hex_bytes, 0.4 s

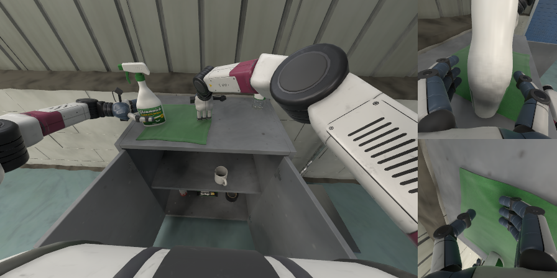R -36 380 601, -12 85 52, 18 53 -83, 43, tips 0 -31 145, 23 29 146, 0 29 147, -23 29 146. L -264 350 548, 95 21 23, 24 0 -97, 101, tips 0 60 145, 23 -59 147, 0 -59 147, -23 -59 147. Camera 1318, 0 69 72, 100 0 0

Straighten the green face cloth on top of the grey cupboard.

7FE800800800800800A838008008008008008008008008008008008008008007FE8008008006718007588068008A18078008A18078008A1807
